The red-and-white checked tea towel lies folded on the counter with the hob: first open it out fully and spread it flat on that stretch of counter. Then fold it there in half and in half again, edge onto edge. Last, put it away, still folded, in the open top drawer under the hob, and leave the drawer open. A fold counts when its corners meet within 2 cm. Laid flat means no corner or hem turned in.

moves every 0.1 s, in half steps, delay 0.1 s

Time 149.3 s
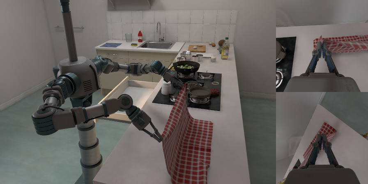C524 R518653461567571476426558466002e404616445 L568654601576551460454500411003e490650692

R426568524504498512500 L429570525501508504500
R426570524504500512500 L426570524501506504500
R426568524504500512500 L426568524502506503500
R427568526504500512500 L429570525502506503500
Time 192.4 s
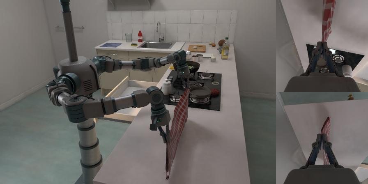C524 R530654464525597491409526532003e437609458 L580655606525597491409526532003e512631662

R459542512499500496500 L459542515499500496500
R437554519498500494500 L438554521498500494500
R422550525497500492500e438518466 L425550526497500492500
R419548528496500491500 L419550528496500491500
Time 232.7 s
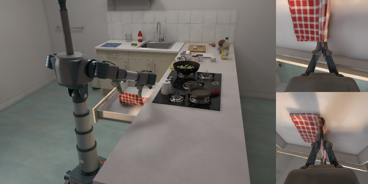C524 R497725719487596526467520408006e518649629 L453726735526596512468520408004e361658738

R479568441490500503500 L477568442490500503500
R483558453491498502500 L481558454491500502500
R488552467490498503500 L487552469491500502500
R493548480490500503500 L491548484491500502500
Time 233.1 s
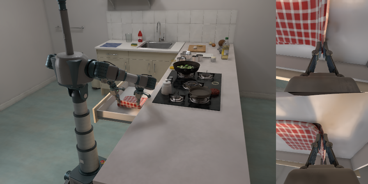C524 R493740708485597519468513406006e516655626 L449741723524597505467513406004e360666733

R497528492494500502500 L494528492494500502500
hold
hold
hold
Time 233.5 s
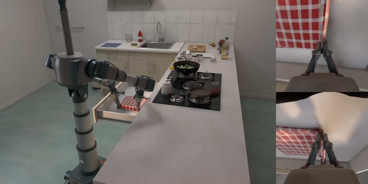C524 R492746706483597515467509406006e515657627 L449746721523597501467509406004e361667732

R498496504500500500512
R502498509500500500524
R502496513
R502496513500500500518
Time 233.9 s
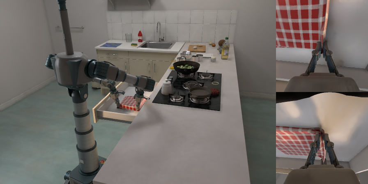C524 R493746708483597515467509406026e514657628 L448746722522597501467509406004e361667732

R500496510
R499496506
hold
R498496501
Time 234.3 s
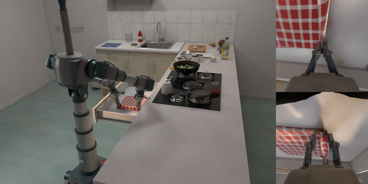C524 R494746710483597515467509406036e514657630 L448746722522597501467509406004e361667732

hold
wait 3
R496496498
R496494501
hold
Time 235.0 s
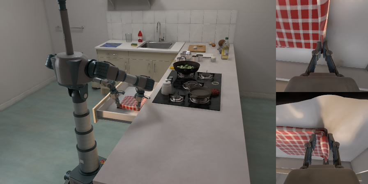C524 R494745710483597515467509406036e514657630 L449746722523597501467509406004e361667732

R497496500
hold
hold
R498492497512500493503
R498488497525500489500
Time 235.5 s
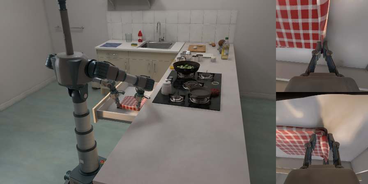C524 R494745710485597518467512406036e514657628 L449746722523597501467509406004e361667732

R495486494532500489500
R495486494532500489495
R496488491530500490500
R495490489526500491489
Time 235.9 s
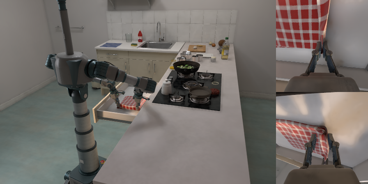C524 R493743709492591540469536412034e517657618 L449746721523597501467509406004e361667732

R493494488516500495500
R492498489506500498490
R493500488
R495500489
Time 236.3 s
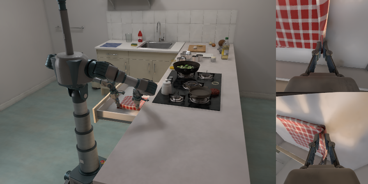C524 R492743706495589546470543415016e517658613 L449746722523597501467509406004e361667732

R495500494
hold
hold
R497496500
R497496500500500500497
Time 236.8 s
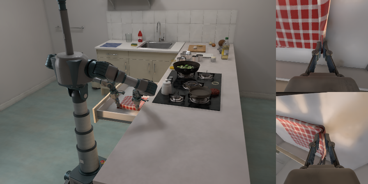C524 R492743706494589546470543415016e517658612 L449746722523597501467509406004e361667732

R497500500
R497506500
R497508500498500501500
R497510500496500501487
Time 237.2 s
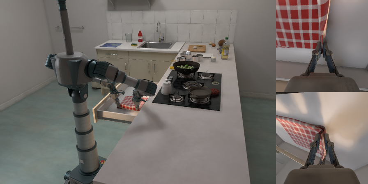C524 R492745706494589546470542414013e517658613 L448746722523597501467509406004e361667732

R499506498496500501500
R496502495496500501500
hold
R498498497
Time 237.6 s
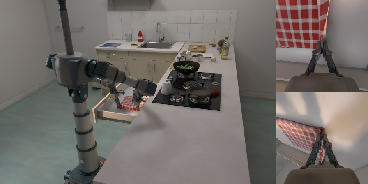C524 R492746705493590543469539413004e516659614 L449746722523597501467509406004e361667732

hold
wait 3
R503468515497500502500 L502470513508500497500
R507438530492500503500e511468529 L506444528518500494500
R508426538491500502500e512462536 L509434536522500493500
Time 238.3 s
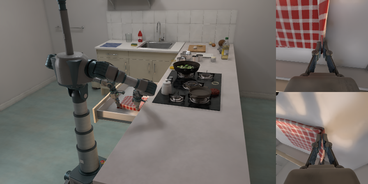C524 R493742707492590542469538413004e518655616 L449742724524597506467514406004e360665734

R508428538491500502500 L510436537520500493500
R512428543492500503500 L512434541518500494500
R513428548 L513432545515500494500
R516424555 L516428553512500496500
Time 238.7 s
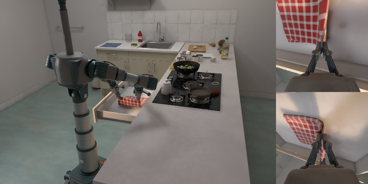C524 R496726718491593536468532411004e519649623 L453727734529593520468530410004e360658738

R517420564503500498500 L518424561508500497500
R520418567506500498500 L520422567506500498500
R521418569 L521422569506500498500
R523418568503500498500 L521420566506500498500
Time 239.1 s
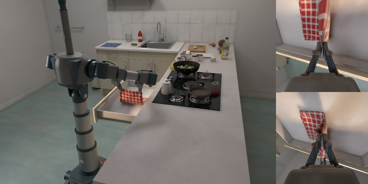C524 R501709732491592539469534411004e518643633 L458711748531592525468534412004e362649742

R521420569505500496500 L521420566506498498500
R521420569506500498500 L520422567506498498500
R521418569506500498500 L520422567505500496500
R520418567506500498500 L520422567506500498500
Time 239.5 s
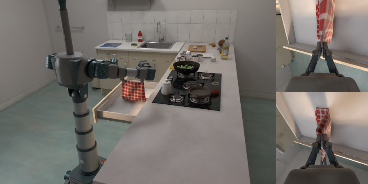C524 R506694745492591541469537412004e515637644 L462697761531591528469537412004e365640743

R518416569508500497500 L520418567506500498500
R519416566506502495500 L519418566508500497500
R519416563506502495500 L517418564509500496500
R520416565508500497500 L518418561509500496500
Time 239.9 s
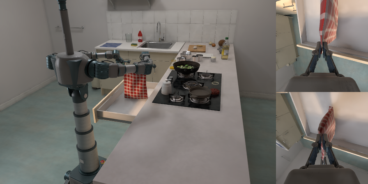C524 R512675762494589546470542414004e509629656 L468678777533589532470542414004e371630743

R517422560508500497500 L515422558508500497500
R509450536 L509450536
R500480510
hold
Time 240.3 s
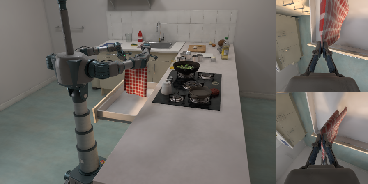C524 R515664771495588548470545416004e502623665 L471668786534588534470544416004e376625742

R498496494502500499500
hold
L496496498
hold
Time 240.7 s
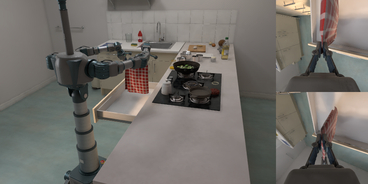C524 R515664771495587549470545416004e503624664 L471668786534587535470545416004e376625742

hold
R495496496
L493494498
hold
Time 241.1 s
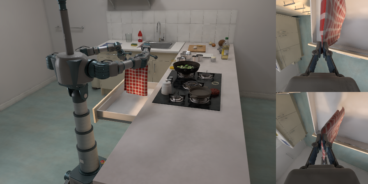C524 R515664771495587549470545416004e503624664 L471667786534587535470545416004e375625742

hold
hold
hold
hold
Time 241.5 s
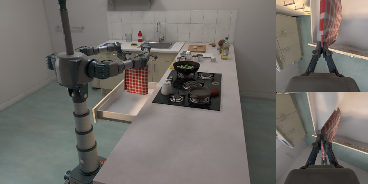C524 R515664771495587549470545416004e503624664 L471667786534587535470545416004e375625742

hold
hold
hold
hold
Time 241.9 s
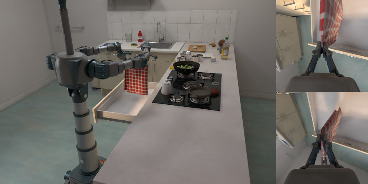C524 R515664771495587549470545416004e503624664 L471667786534587535470545416004e375625742

hold
hold
hold
hold
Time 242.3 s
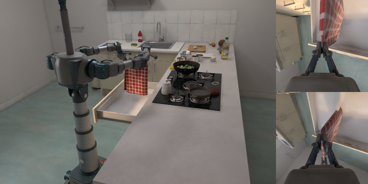C524 R515664771495587549470545416004e503624664 L471667786534587535470545416004e375625742

hold
hold
hold
hold
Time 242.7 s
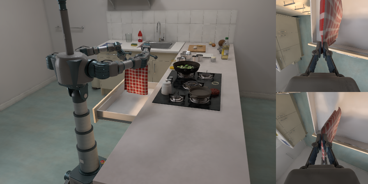C524 R515664771495587549470545416004e503624664 L471667786534587535470545416004e375625742

hold
hold
hold
hold
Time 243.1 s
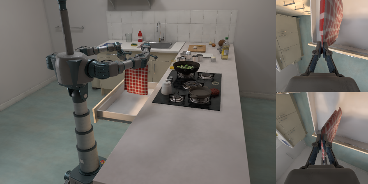C524 R515664771495587549470545416004e503624664 L471667786534587535470545416004e375625742

hold
hold
R497526500 L498526504
R496556498 L498556501
